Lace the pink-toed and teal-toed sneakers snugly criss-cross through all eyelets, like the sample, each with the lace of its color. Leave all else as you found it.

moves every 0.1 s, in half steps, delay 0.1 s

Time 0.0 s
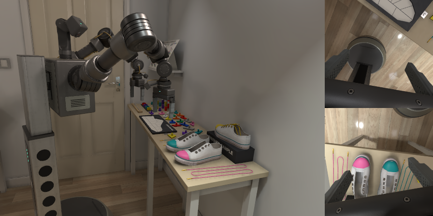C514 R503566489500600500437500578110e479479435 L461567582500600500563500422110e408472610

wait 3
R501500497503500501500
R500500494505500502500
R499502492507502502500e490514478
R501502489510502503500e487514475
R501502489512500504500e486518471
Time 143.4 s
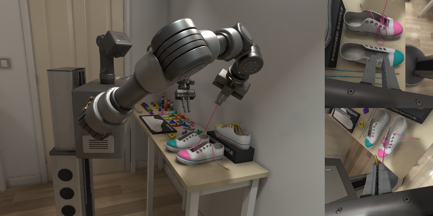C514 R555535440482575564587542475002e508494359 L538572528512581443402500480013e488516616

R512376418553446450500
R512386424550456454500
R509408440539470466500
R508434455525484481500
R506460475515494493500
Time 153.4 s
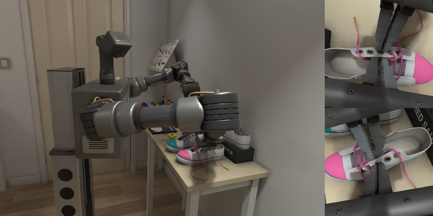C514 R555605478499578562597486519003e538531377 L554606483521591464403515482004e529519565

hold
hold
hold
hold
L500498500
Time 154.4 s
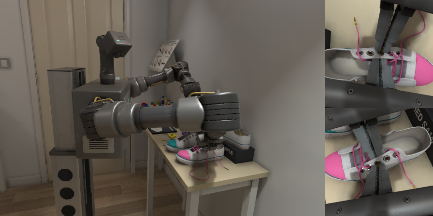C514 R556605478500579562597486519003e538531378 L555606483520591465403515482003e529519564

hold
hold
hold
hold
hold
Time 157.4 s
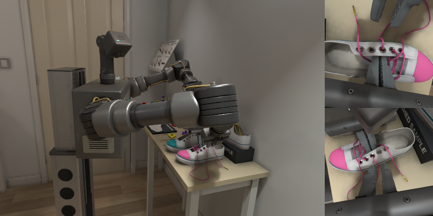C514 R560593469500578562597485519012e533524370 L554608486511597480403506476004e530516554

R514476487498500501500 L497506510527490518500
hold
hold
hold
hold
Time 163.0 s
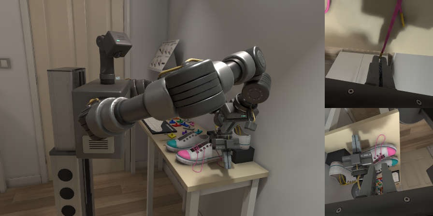C514 R560561427485582555404500473012e517512353 L576614450507591459599499514003e534528527

R498498501 L495536540511502502500
L495534534513500502500
L496528518511500501510
L498516505506500500500
hold
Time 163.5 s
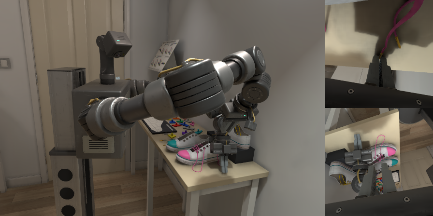C514 R560561427485582555404500473012e517512353 L574622456504594465599500512008e535531527

hold
L500496500
L500484500
L501466502500498500500
L495436510501488502500
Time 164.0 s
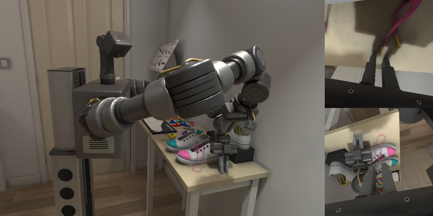C514 R560561427485582555404500473012e517512353 L574621456504594466599500512013e535531527

R501502504 L490410520503476501500
R507512515494498496500 L484384533502458499500
R515528533489494493500 L478378546500444500500
R533552559477488489500 L473380556499434504500e466412560
R547572583470486485500 L468394562499428511500
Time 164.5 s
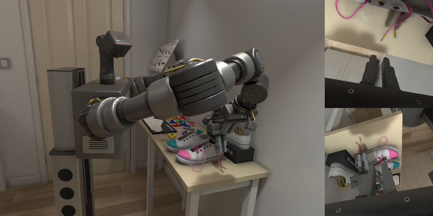C514 R562564430486585551404501471012e519512356 L571597463514594469591500542013e531515535

R556586597463482483500 L461414566501416521500
R558590601463482483500 L455434572502406531500
R558590601461480484500 L451448574505400534500
R557592599461482484500 L449454574507398533500
R547596588466486486500 L449454572508396531500e476464523
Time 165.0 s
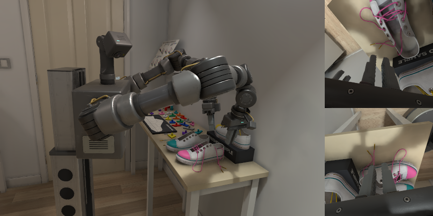C514 R575585453491597521410502456012e535510390 L561578480513597482538512592013e524502547

R535598571473494488500 L447454575510394528500e465450520
R519604550480504490500 L449454572511394526500e453438518
R509600533484510491500 L452460571510396522500e450442526
R505580520489510493500 L461474572497400516500e462472568
R503554514494506496500 L471490577482402510500e472510617
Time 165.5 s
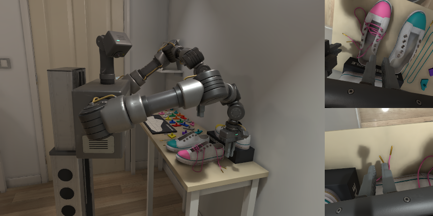C514 R581609467499600501410499455012e540521421 L549568497503600495452506588013e515490553

R503526509 L481506580467408507500e479546655
L487512579456412509500e472572672
L490514575451414512500e463594675
L490516575449416517500e445604667
L490516575449420524500
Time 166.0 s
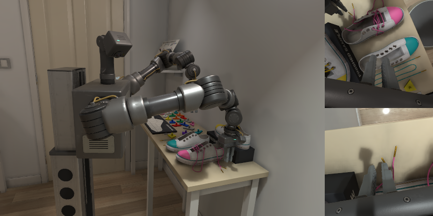C514 R581614469500600500410500457012e541526424 L545569516508594467405517527013e508501588

L490516571451428525500
L493512555461444522500
L495506535474464517500
R499500498 L497502516486482509500
hold
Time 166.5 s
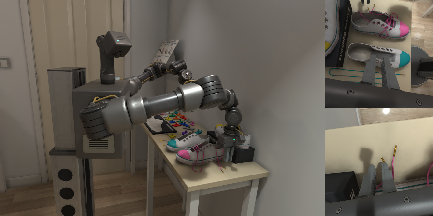C514 R581614469500600500410500457012e541526424 L543572530514581444403501476013e492521615

hold
L500500500500500500500
hold
R492500503500490500500
R480500505500472500500
R471500508500458500500e494478496
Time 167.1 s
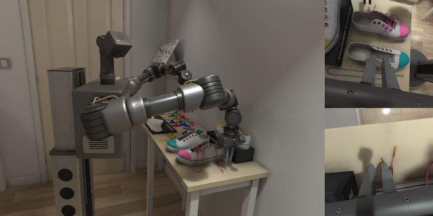C514 R580614469500600500412500453012e541526424 L543572530515581443403500475013e491523617

R467498509500454500500
R473498507500464500500
hold
hold
hold
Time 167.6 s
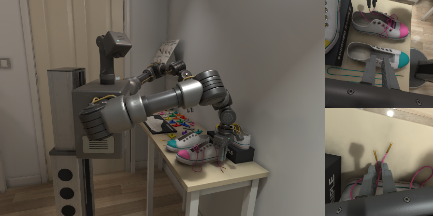C514 R575614471500600500427500431012e540522423 L543572530515581443403500475013e491523616

hold
R518520485
R535540471
R536550469
R523544480
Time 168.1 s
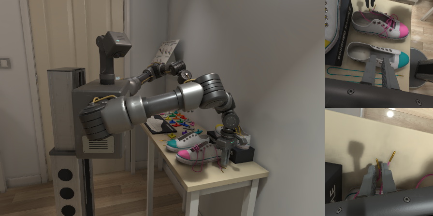C514 R579618467500600500427500431012e541525423 L543572530515581443403500475013e491523616

R510528492
hold
R500504500
hold
R500504500500500500488
hold
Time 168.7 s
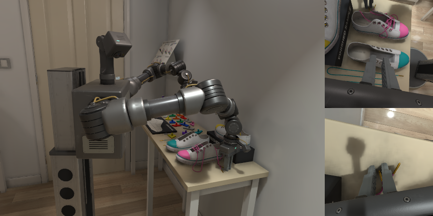C514 R581623466500600500427500431012e542530422 L543572530515581443403500475013e491523616

hold
hold
L502500499
hold
R500500500
R500492500
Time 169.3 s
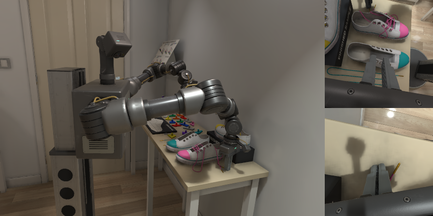C514 R581623466500600500427500431002e542530422 L543572530515581443403500475013e491523616

R500488500
hold
hold
hold
hold
R516490486486508490500
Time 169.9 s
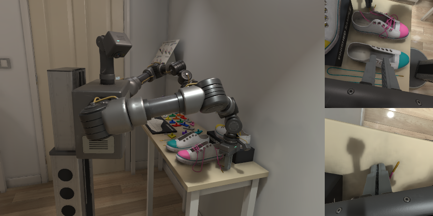C514 R581622466500600500427500431002e542528422 L543572530515581443403500475013e491523616

R531478473472514480500
R542468462462518471500
R543464460462518469500
R538466462468514473500
R526474470479506482500
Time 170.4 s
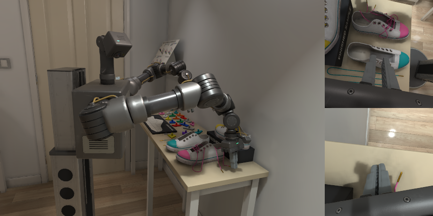C514 R588617460515597479420499440002e539525432 L543572530515581443403500475013e491523616

R504502494496502495500
R486528520511500507500
R482542523511500509500
R490536514508500506510
R498522505
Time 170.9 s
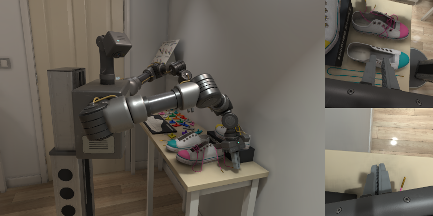C514 R589618459518595474418500442002e539527435 L543572530515581443403500475013e491523616

hold
hold
R498498501
R497488503503500503500
R492476509508500506500
